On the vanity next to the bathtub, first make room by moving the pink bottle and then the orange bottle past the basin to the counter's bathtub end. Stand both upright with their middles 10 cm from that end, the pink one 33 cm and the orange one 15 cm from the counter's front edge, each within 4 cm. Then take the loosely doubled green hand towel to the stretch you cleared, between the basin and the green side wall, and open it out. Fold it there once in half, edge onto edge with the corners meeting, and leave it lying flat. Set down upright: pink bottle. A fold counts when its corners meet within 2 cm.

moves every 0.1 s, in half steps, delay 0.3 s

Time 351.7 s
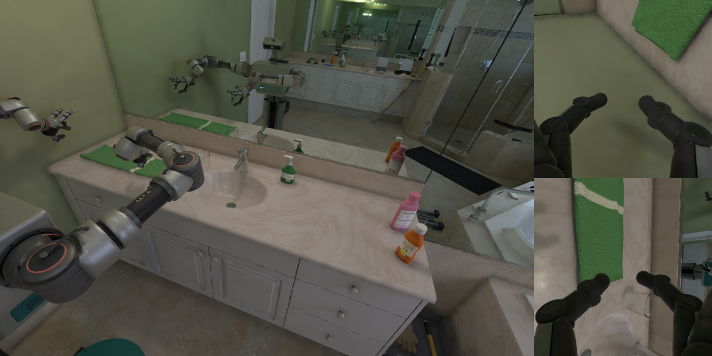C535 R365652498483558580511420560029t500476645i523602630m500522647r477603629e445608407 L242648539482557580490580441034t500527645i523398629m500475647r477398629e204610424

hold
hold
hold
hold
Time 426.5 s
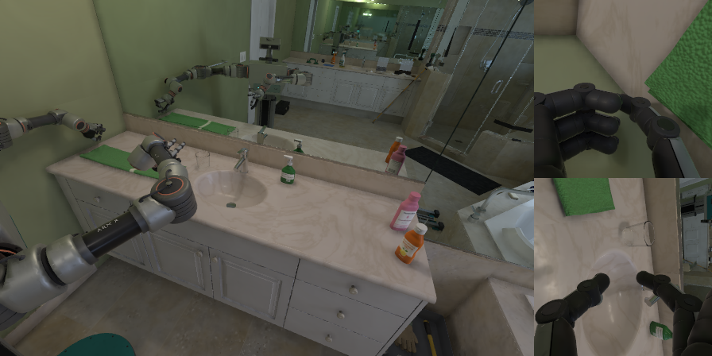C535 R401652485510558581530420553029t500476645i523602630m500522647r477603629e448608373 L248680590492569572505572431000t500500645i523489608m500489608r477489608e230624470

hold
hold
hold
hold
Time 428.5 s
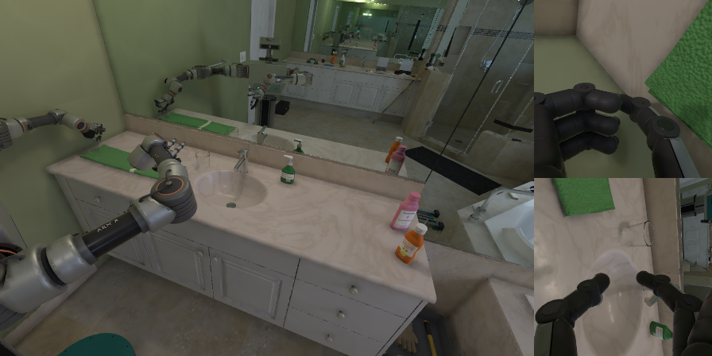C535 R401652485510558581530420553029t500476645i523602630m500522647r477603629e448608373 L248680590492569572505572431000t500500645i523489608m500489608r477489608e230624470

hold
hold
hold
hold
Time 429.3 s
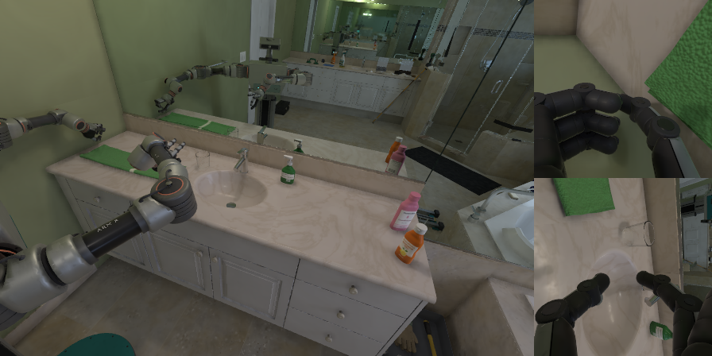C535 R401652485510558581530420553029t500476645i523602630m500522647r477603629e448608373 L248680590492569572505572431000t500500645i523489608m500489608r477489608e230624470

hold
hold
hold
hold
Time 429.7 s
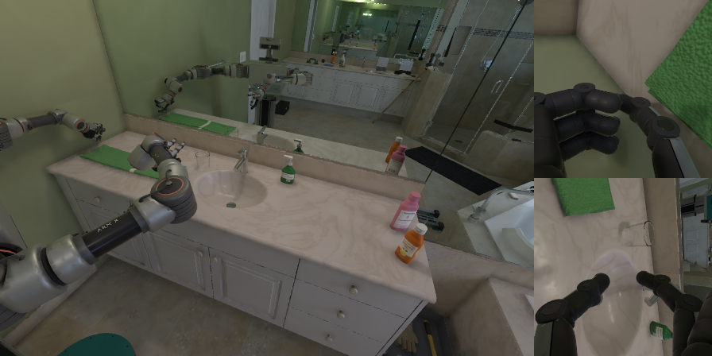C535 R401652485510558581530420553029t500476645i523602630m500522647r477603629e448608373 L248680590492569572505572431000t500500645i523489608m500489608r477489608e230624470

hold
hold
hold
hold
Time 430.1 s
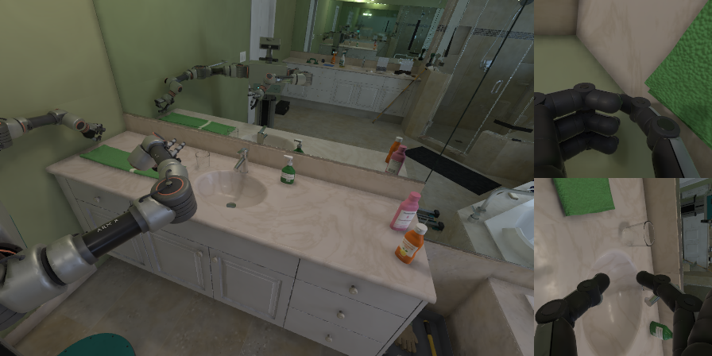C535 R401652485510558581530420553029t500476645i523602630m500522647r477603629e448608373 L248680590492569572505572431000t500500645i523489608m500489608r477489608e230624470

hold
hold
hold
hold
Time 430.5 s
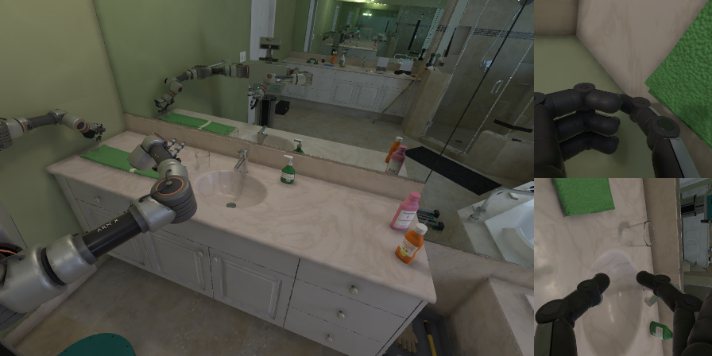C535 R401652485510558581530420553029t500476645i523602630m500522647r477603629e448608373 L248680590492569572505572431000t500500645i523489608m500489608r477489608e230624470

hold
hold
hold
hold
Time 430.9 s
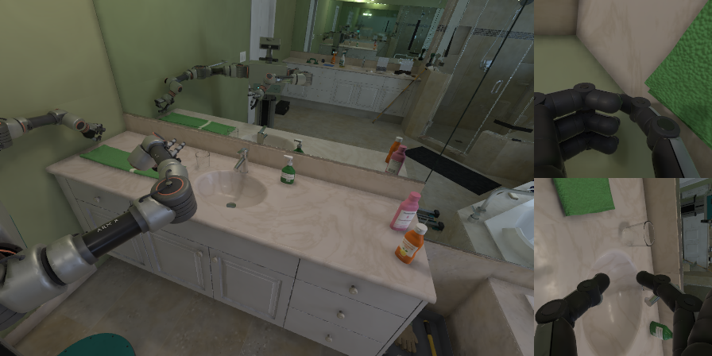C535 R401652485510558581530420553029t500476645i523602630m500522647r477603629e448608373 L248680590492569572505572431000t500500645i523489608m500489608r477489608e230624470

hold
hold
hold
hold
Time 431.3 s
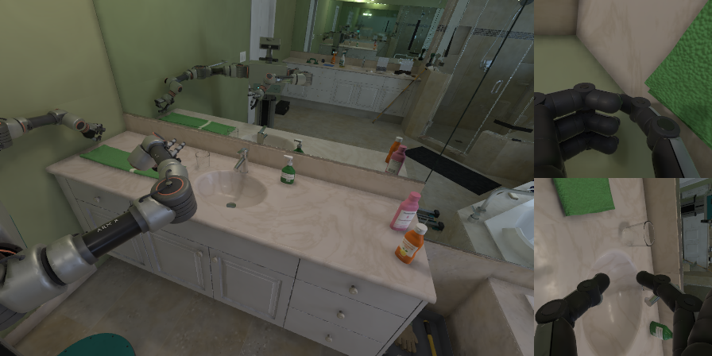C535 R401652485510558581530420553029t500476645i523602630m500522647r477603629e448608373 L248680590492569572505572431000t500500645i523489608m500489608r477489608e230624470

hold
hold
hold
hold
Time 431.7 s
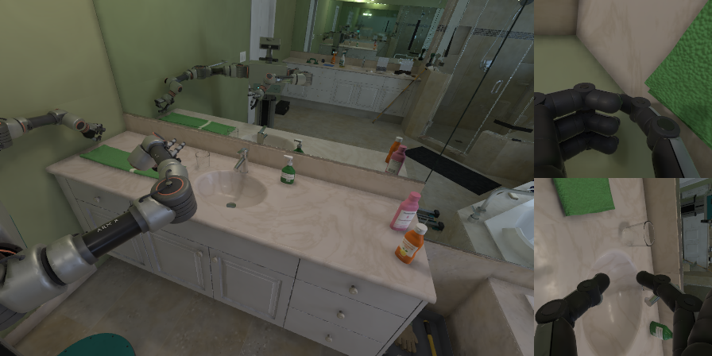C535 R401652485510558581530420553029t500476645i523602630m500522647r477603629e448608373 L248680590492569572505572431000t500500645i523489608m500489608r477489608e230624470

hold
hold
Lr500507502
hold
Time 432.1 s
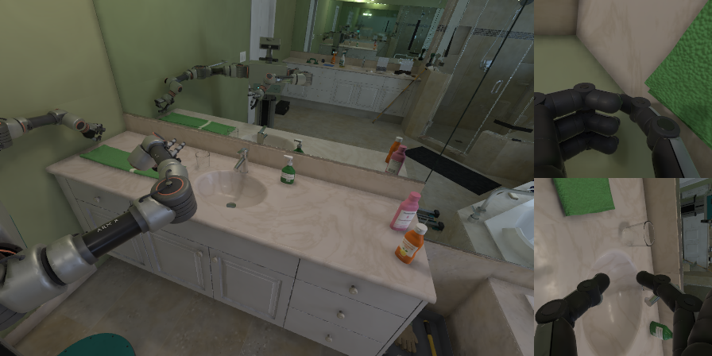C535 R401652485510558581530420553029t500476645i523602630m500522647r477603629e448608373 L248680590492569572505572431000t500500645i523489608m500489608r477489608e230624470

Lr500507502
Lr500507502
Lr500507502
Lr500507501
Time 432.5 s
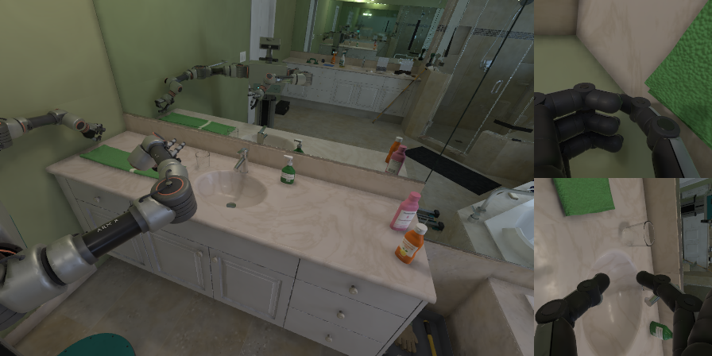C535 R401652485510558581530420553029t500476645i523602630m500522647r477603629e448608373 L248680590492569572505572431000t500500645i523489608m500489608r477495610e230624470

Lr500507501
Lr500507501
Lr500505502
Lr500503503
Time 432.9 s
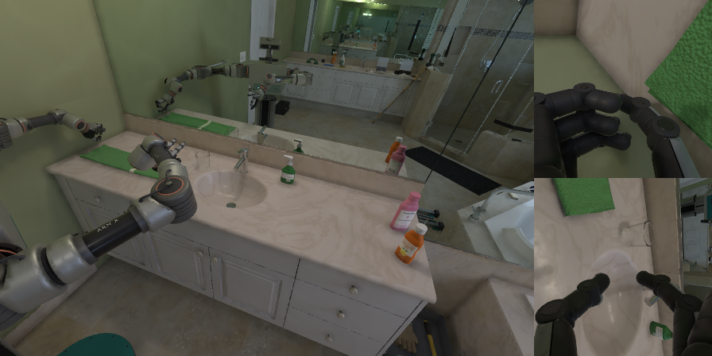C535 R401652485510558581530420553029t500476645i523602630m500522647r477603629e448608373 L248680590492569572505572431000t500500645i523489608m500489608r477503612e230624470

Lr500501504
Lr500500505
Lr500499505
Lr500498505
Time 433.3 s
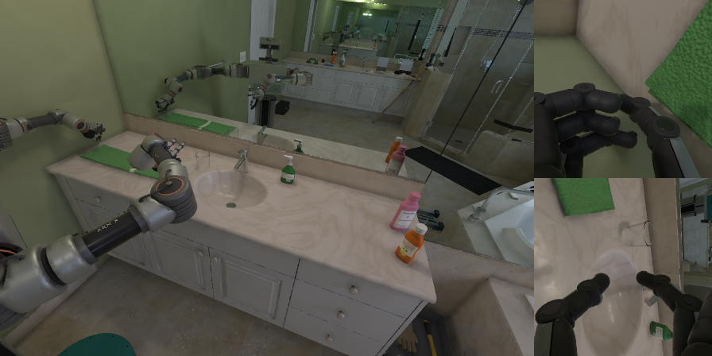C535 R401652485510558581530420553029t500476645i523602630m500522647r477603629e448608373 L248680590492569572505572431000t500500645i523489608m500489608r477508616e230624470

Lr500498505
Lr500498505
Lr500498505
Lr500498505
Lr500498505
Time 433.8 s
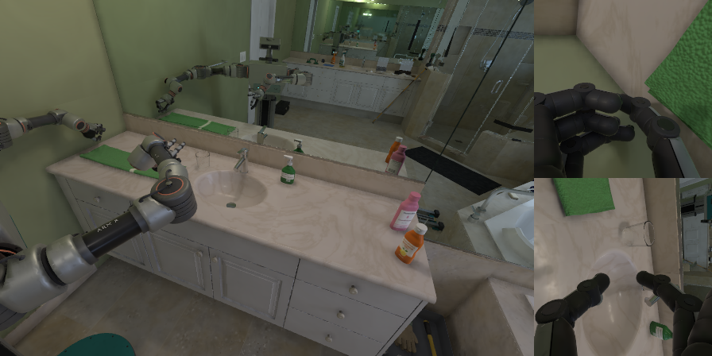C535 R401652485510558581530420553029t500476645i523602630m500522647r477603629e448608373 L248680590492569572505572431000t500500645i523489608m500489608r477506623e230624470

Lr500498505
Lr500497505
Lr500497505
Lr500497505
Lr500496505
Lr500496505
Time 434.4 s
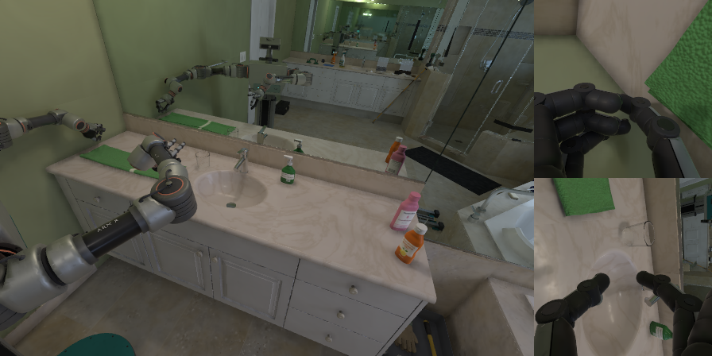C535 R401652485510558581530420553029t500476645i523602630m500522647r477603629e448608373 L248680590492569572505572431000t500500645i523489608m500489608r477502633e230624470

Lr500496504
Lr500496504
Lr500496504
Lr500496504
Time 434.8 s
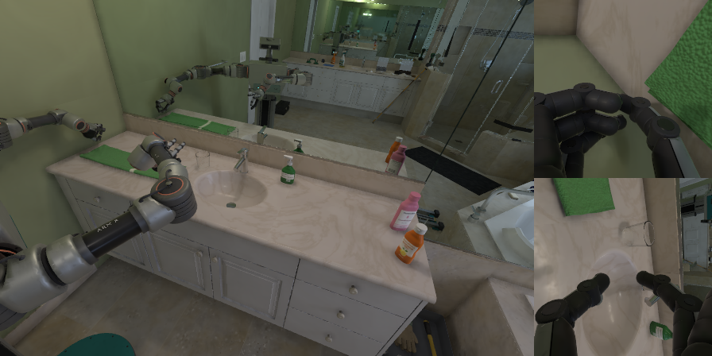C535 R401652485510558581530420553029t500476645i523602630m500522647r477603629e448608373 L248680590492569572505572431000t500500645i523489608m500489608r477498638e230624470

Lr500496504
Lr500496503
hold
hold
hold
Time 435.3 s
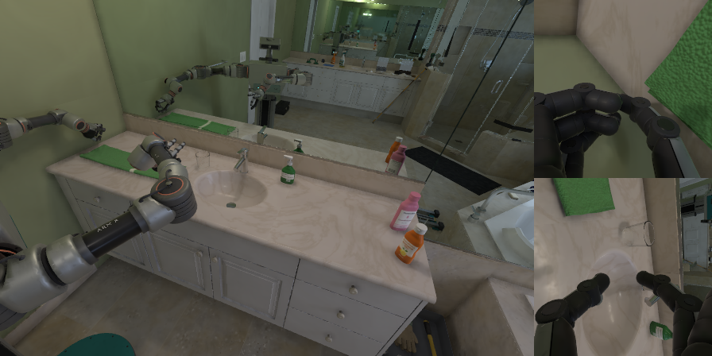C535 R401652485510558581530420553029t500476645i523602630m500522647r477603629e448608373 L248680590492569572505572431000t500500645i523489608m500489608r477491645e230624470

hold
hold
hold
hold
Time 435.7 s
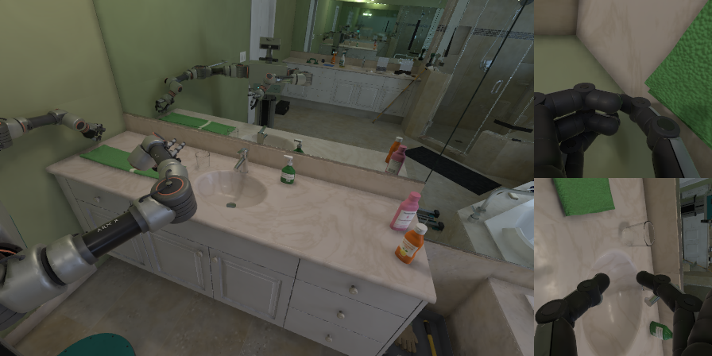C535 R401652485510558581530420553029t500476645i523602630m500522647r477603629e448608373 L248680590492569572505572431000t500500645i523489608m500489608r477489646e230624470

hold
hold
hold
hold
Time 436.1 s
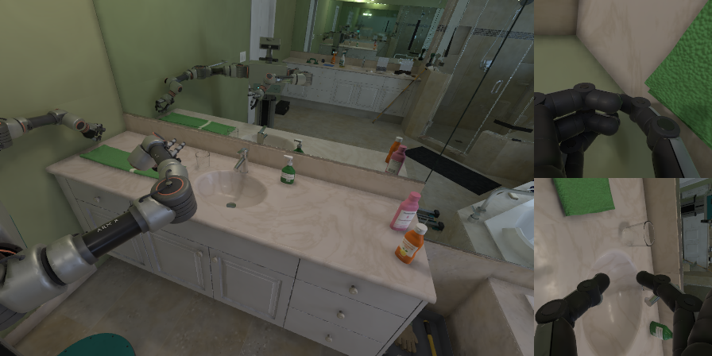C535 R401652485510558581530420553029t500476645i523602630m500522647r477603629e448608373 L248680590492569572505572431000t500500645i523489608m500489608r477489646e230624470

hold
hold
hold
hold
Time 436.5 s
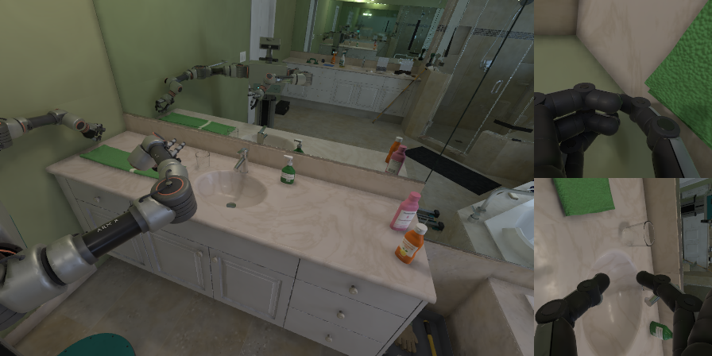C535 R401652485510558581530420553029t500476645i523602630m500522647r477603629e448608373 L248680590492569572505572431000t500500645i523489608m500489608r477489646e230624470

hold
hold
hold
hold
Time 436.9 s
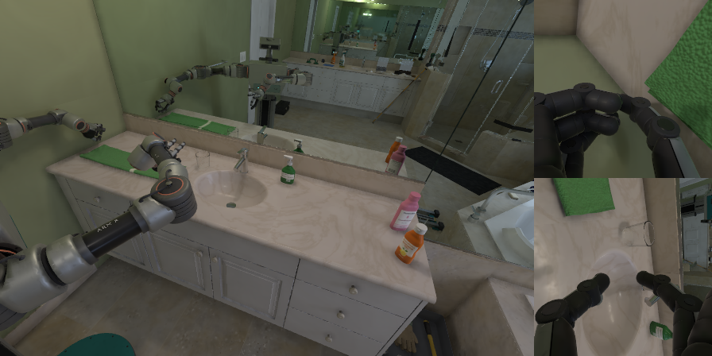C535 R401652485510558581530420553029t500476645i523602630m500522647r477603629e448608373 L248680590492569572505572431000t500500645i523489608m500489608r477489646e230624470

hold
hold
hold
hold
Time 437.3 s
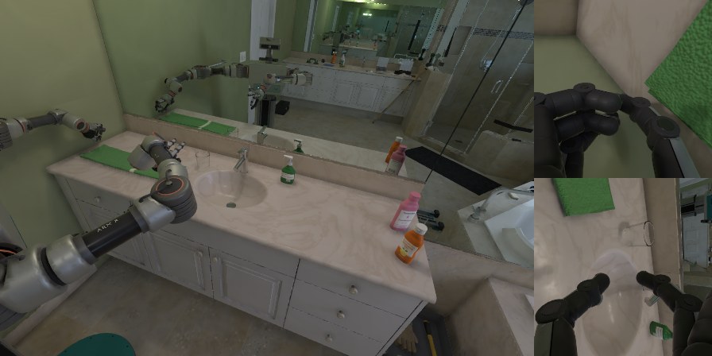C535 R401652485510558581530420553029t500476645i523602630m500522647r477603629e448608373 L248680590492569572505572431000t500500645i523489608m500489608r477489646e230624470

hold
hold
hold
hold
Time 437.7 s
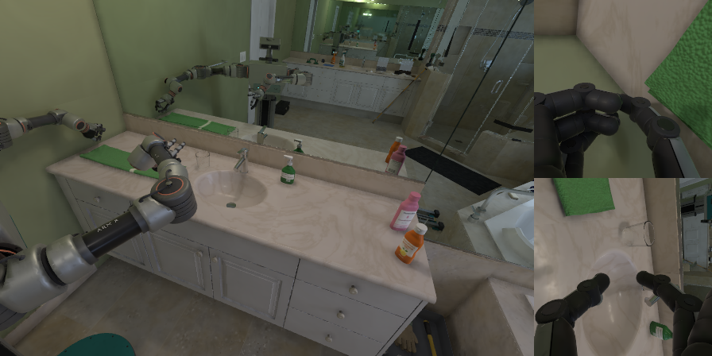C535 R401652485510558581530420553029t500476645i523602630m500522647r477603629e448608373 L248680590492569572505572431000t500500645i523489608m500489608r477489646e230624470

hold
hold
hold
hold
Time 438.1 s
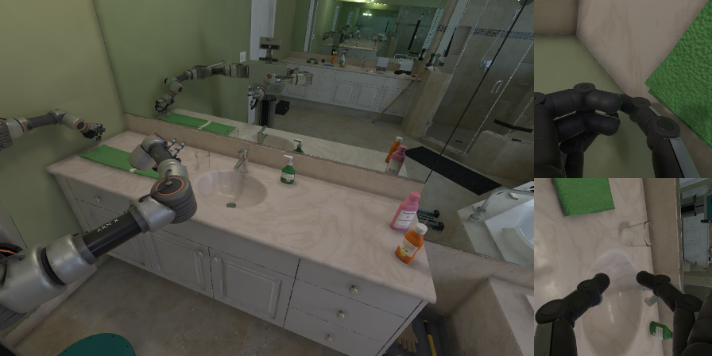C535 R401652485510558581530420553029t500476645i523602630m500522647r477603629e448608373 L248680590492569572505572431000t500500645i523489608m500489608r477489646e230624470

hold
hold
hold
hold
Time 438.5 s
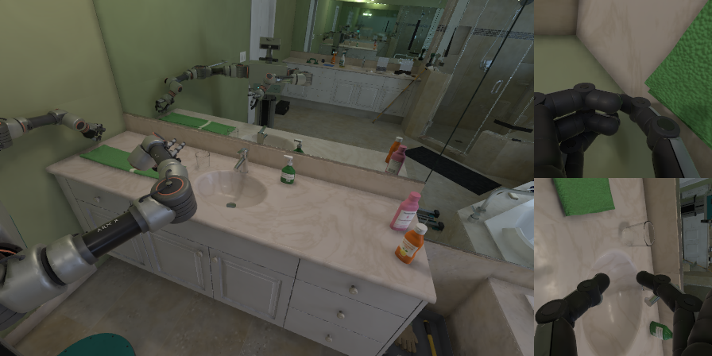C535 R401652485510558581530420553029t500476645i523602630m500522647r477603629e448608373 L248680590492569572505572431000t500500645i523489608m500489608r477489646e230624470

hold
hold
hold
hold
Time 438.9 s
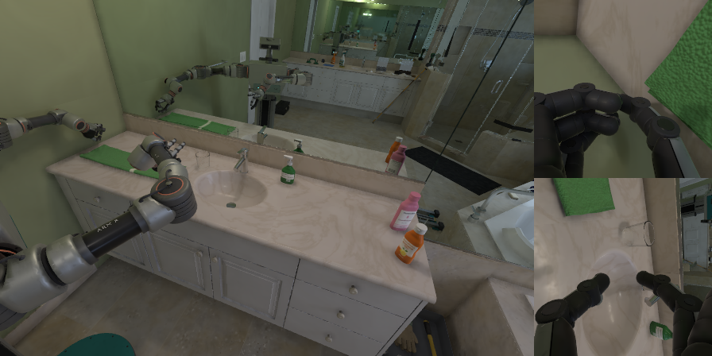C535 R401652485510558581530420553029t500476645i523602630m500522647r477603629e448608373 L248680590492569572505572431000t500500645i523489608m500489608r477489646e230624470

hold
hold
hold
hold
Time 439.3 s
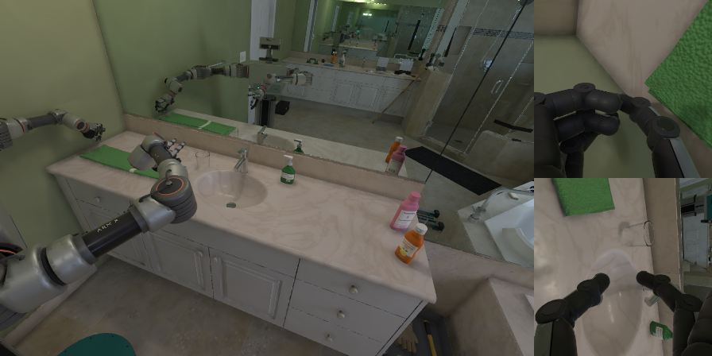C535 R401652485510558581530420553029t500476645i523602630m500522647r477603629e448608373 L248680590492569572505572431000t500500645i523489608m500489608r477489646e230624470

hold
hold
hold
hold
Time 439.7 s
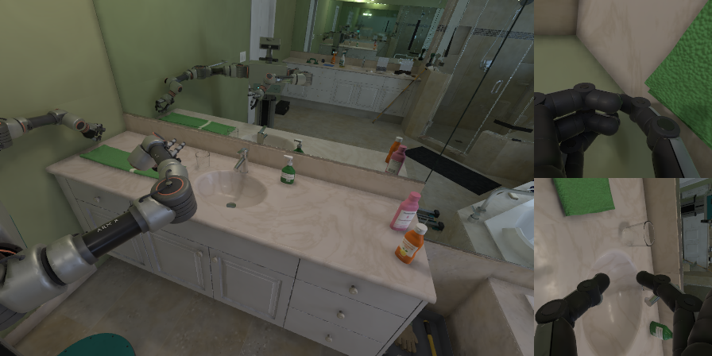C535 R401652485510558581530420553029t500476645i523602630m500522647r477603629e448608373 L248680590492569572505572431000t500500645i523489608m500489608r477489646e230624470

hold
hold
hold
hold
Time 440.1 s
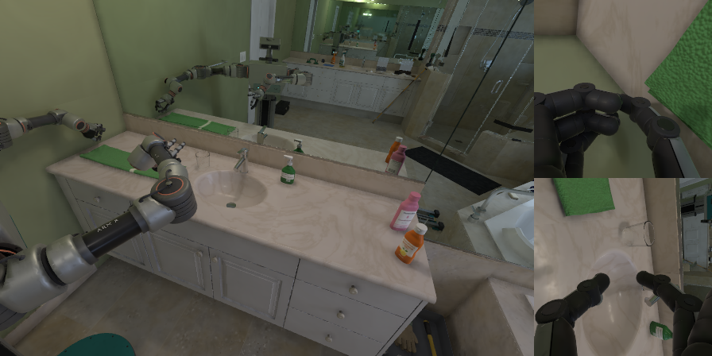C535 R401652485510558581530420553029t500476645i523602630m500522647r477603629e448608373 L248680590492569572505572431000t500500645i523489608m500489608r477489646e230624470

hold
hold
hold
hold
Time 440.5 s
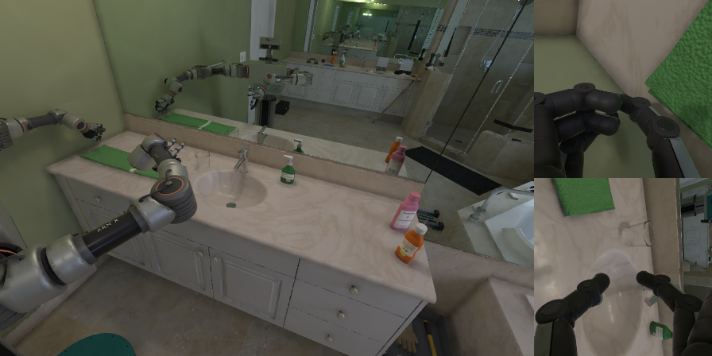C535 R401652485510558581530420553029t500476645i523602630m500522647r477603629e448608373 L248680590492569572505572431000t500500645i523489608m500489608r477489646e230624470

hold
hold
hold
hold
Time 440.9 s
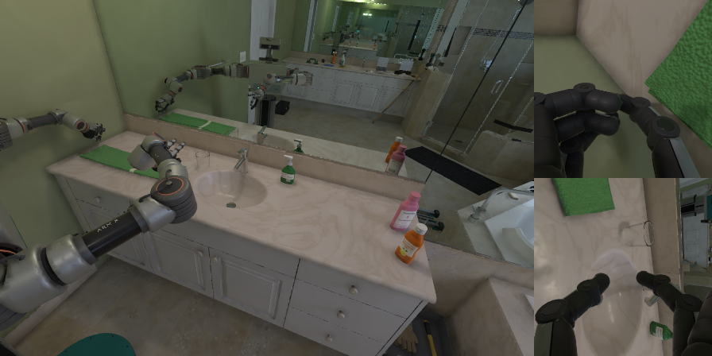C535 R401652485510558581530420553029t500476645i523602630m500522647r477603629e448608373 L248680590492569572505572431000t500500645i523489608m500489608r477489646e230624470

hold
hold
hold
hold
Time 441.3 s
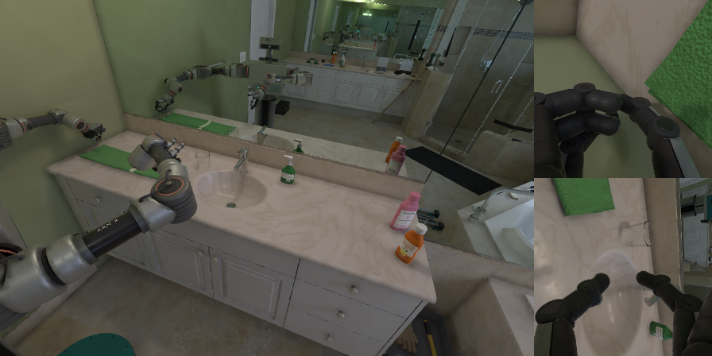C535 R401652485510558581530420553029t500476645i523602630m500522647r477603629e448608373 L248680590492569572505572431000t500500645i523489608m500489608r477489646e230624470

hold
hold
hold
hold
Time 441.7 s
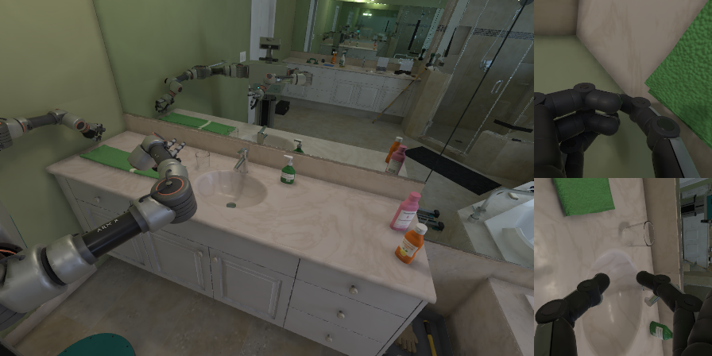C535 R401652485510558581530420553029t500476645i523602630m500522647r477603629e448608373 L248680590492569572505572431000t500500645i523489608m500489608r477489646e230624470

hold
hold
hold
hold
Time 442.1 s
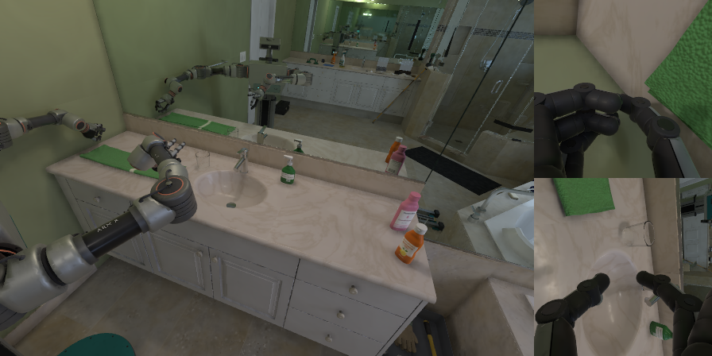C535 R401652485510558581530420553029t500476645i523602630m500522647r477603629e448608373 L248680590492569572505572431000t500500645i523489608m500489608r477489646e230624470

hold
hold
hold
hold
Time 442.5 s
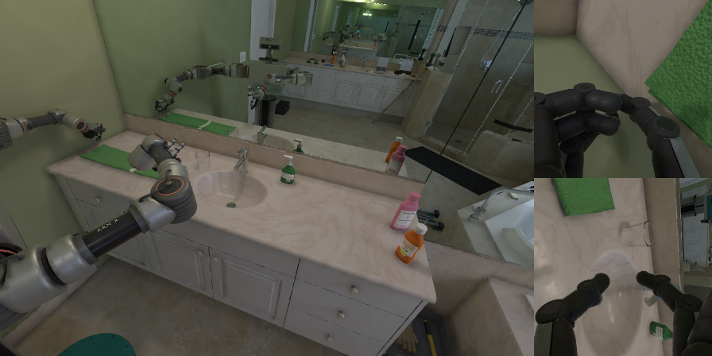C535 R401652485510558581530420553029t500476645i523602630m500522647r477603629e448608373 L248680590492569572505572431000t500500645i523489608m500489608r477489646e230624470

hold
L503502503501492492500
L505504504502484484500
L506506507503474475500
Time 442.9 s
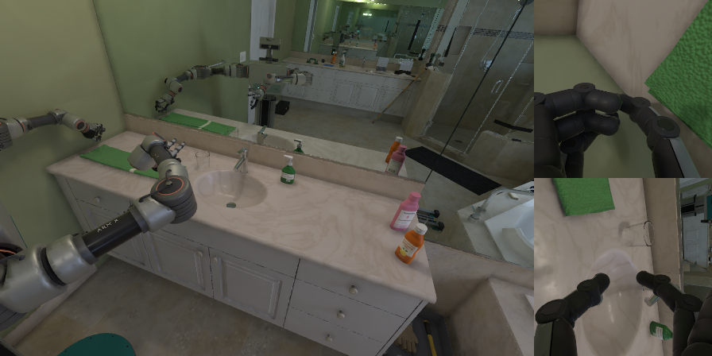C535 R401652485510558581530420553029t500476645i523602630m500522647r477603629e448608373 L248680590492569572505572431000t500500645i523489608m500489608r477489646e230624470

L505508509504466469500
L508508507504464467500
L510510508506466468500
L508510507505464470500
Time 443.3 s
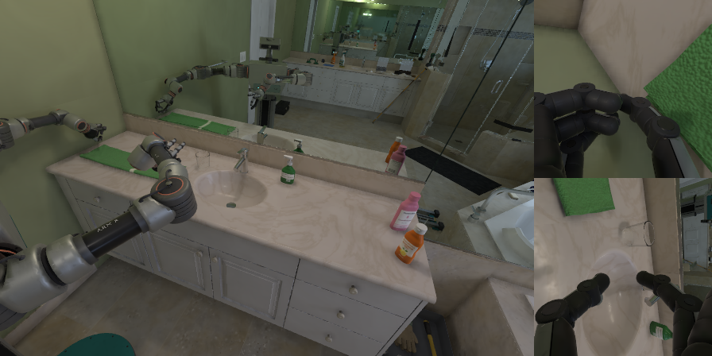C535 R401652485510558581530420553029t500476645i523602630m500522647r477603629e448608373 L249681591491569572522571434000t500500645i523489608m500489608r477489646e231624471

L510508508504464467500
L510508508504464467500
L507508509506464468500
L509508510506466468500
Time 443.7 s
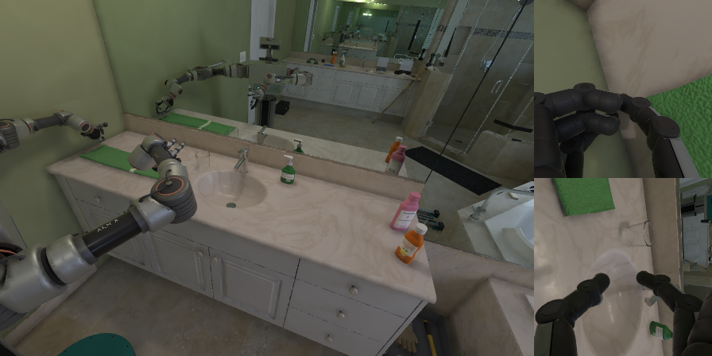C535 R401652485510558581530420553029t500476645i523602630m500522647r477603629e448608373 L251683593489569571556564447000t500500645i523489608m500489608r477489646e235625473

L508510507505466470500
L506508507503472475500
L507504505503480482500
L503502503502490490500
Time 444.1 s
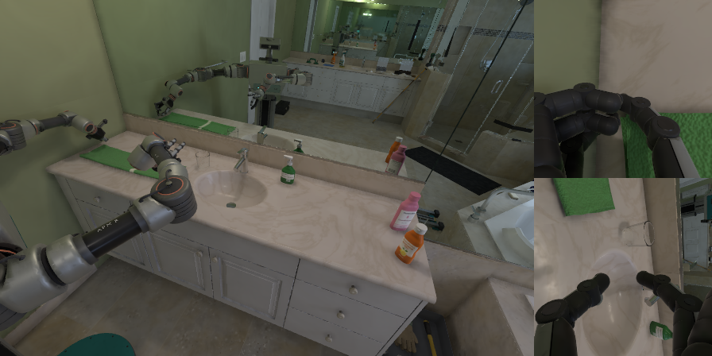C535 R401652485510558581530420553029t500476645i523602630m500522647r477603629e448608373 L253685595487569571585545472000t500500645i523489608m500489608r477489646e240627475

hold
hold
hold
hold
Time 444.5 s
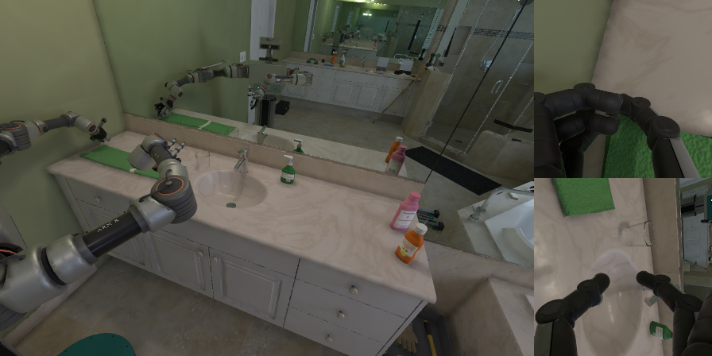C535 R401652485510558581530420553029t500476645i523602630m500522647r477603629e448608373 L254686596486570570592535484000t500500645i523489608m500489608r477489646e242628476

hold
hold
hold
hold
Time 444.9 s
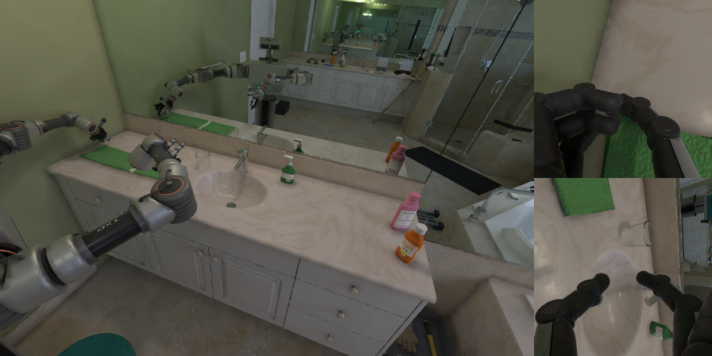C535 R401652485510558581530420553029t500476645i523602630m500522647r477603629e448608373 L254686596486570570592535483000t500500645i523489608m500489608r477489646e242628476

hold
hold
hold
hold
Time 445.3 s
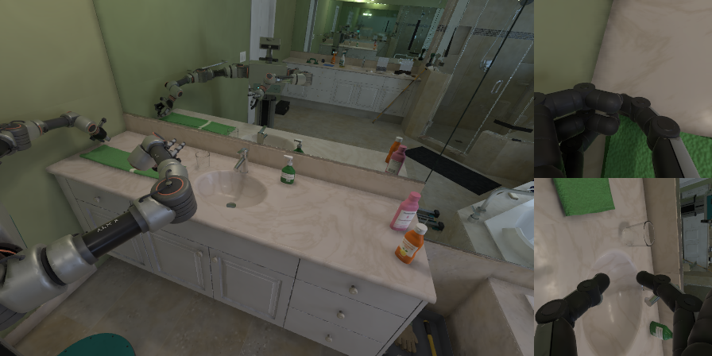C535 R401652485510558581530420553029t500476645i523602630m500522647r477603629e448608373 L254686596486570570592535483000t500500645i523489608m500489608r477489646e242628476

hold
hold
hold
hold
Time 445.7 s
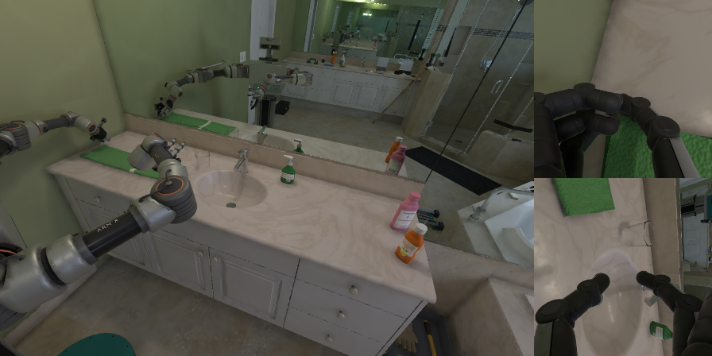C535 R401652485510558581530420553029t500476645i523602630m500522647r477603629e448608373 L254686596486570570592535483000t500500645i523489608m500489608r477489646e242628476

hold
hold
hold
hold
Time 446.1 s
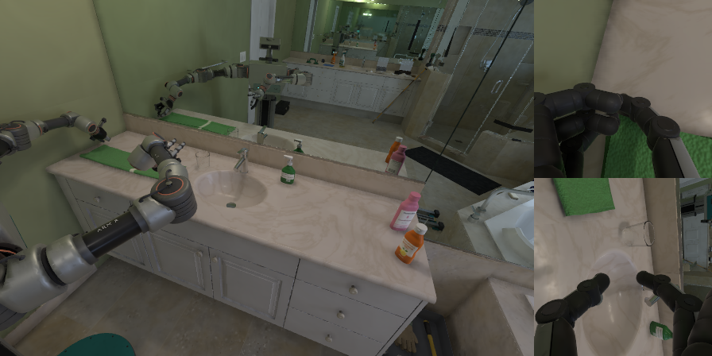C535 R401652485510558581530420553029t500476645i523602630m500522647r477603629e448608373 L254686596486570570592535483000t500500645i523489608m500489608r477489646e242628476

hold
hold
hold
hold
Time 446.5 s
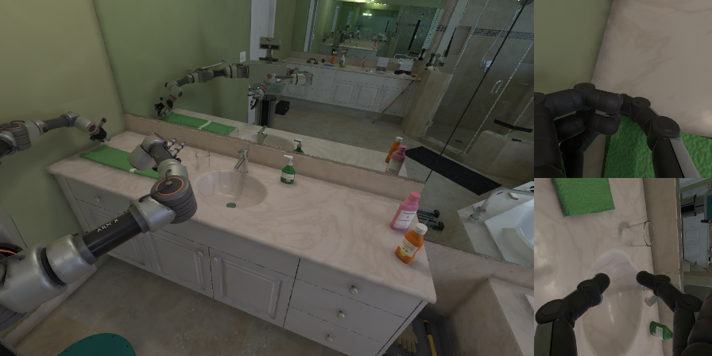C535 R401652485510558581530420553029t500476645i523602630m500522647r477603629e448608373 L254686596486570570592535483000t500500645i523489608m500489608r477489646e242628476

hold
hold
hold
hold
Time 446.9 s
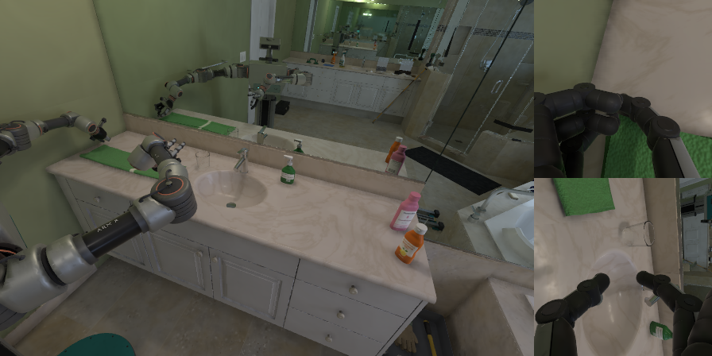C535 R401652485510558581530420553029t500476645i523602630m500522647r477603629e448608373 L254686596486570570592535483000t500500645i523489608m500489608r477489646e242628476

hold
hold
hold
hold
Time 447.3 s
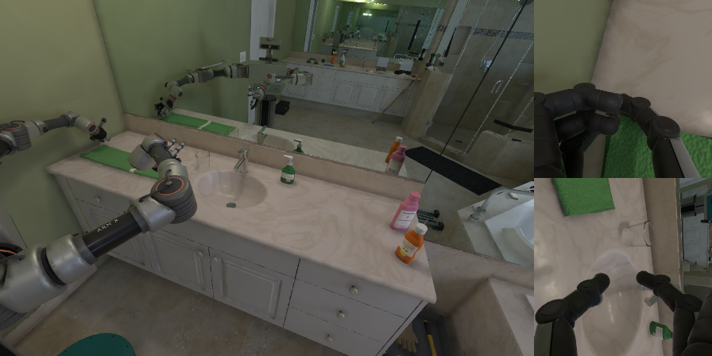C535 R401652485510558581530420553029t500476645i523602630m500522647r477603629e448608373 L254686596486570570592535483000t500500645i523489608m500489608r477489646e242628476

hold
hold
hold
hold
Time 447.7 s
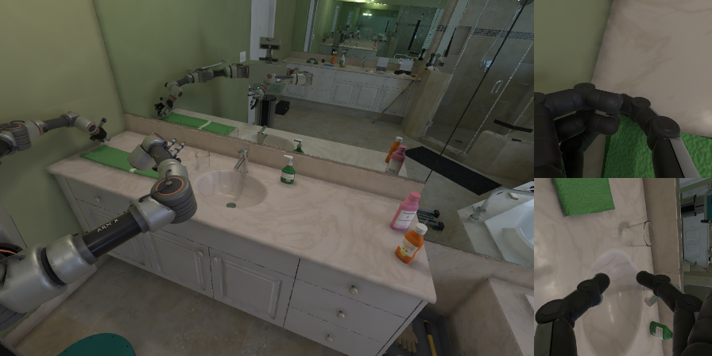C535 R401652485510558581530420553029t500476645i523602630m500522647r477603629e448608373 L254686596486570570592535483000t500500645i523489608m500489608r477489646e242628476

hold
hold
hold
hold
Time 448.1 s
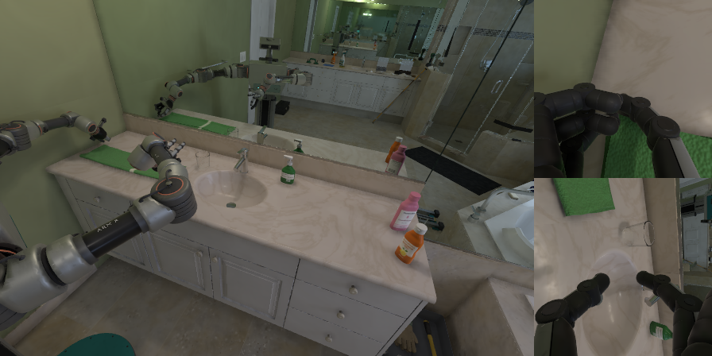C535 R401652485510558581530420553029t500476645i523602630m500522647r477603629e448608373 L254686596486570570592535483000t500500645i523489608m500489608r477489646e242628476

hold
hold
hold
hold
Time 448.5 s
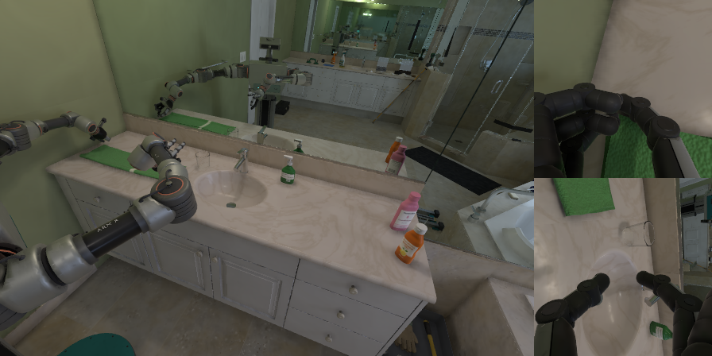C535 R401652485510558581530420553029t500476645i523602630m500522647r477603629e448608373 L254686596486570570592535483000t500500645i523489608m500489608r477489646e242628476

hold
hold
hold
hold
